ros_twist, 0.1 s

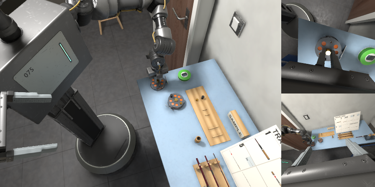R 365 -160 630, 54 61 -58, 75 -66 -1, 110. L 349 375 50, 0 0 -100, 69 73 0, 17. Base. Camera 643 -173 999, -31 39 -87, 87 49 -9

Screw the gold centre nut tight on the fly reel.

right_twist: {linear: {x: 0.000, y: 0.000, z: 0.000}, angular: {x: 0.00, y: 0.00, z: 0.00}}
right_gripper: {position: 0.110}
left_twist: {linear: {x: 0.000, y: 0.000, z: 0.000}, angular: {x: 0.00, y: -0.01, z: -2.07}}
left_gripper: {position: 0.000}
cmd_vel: {linear: {x: 0.000, y: 0.000}, angular: {z: 0.00}}
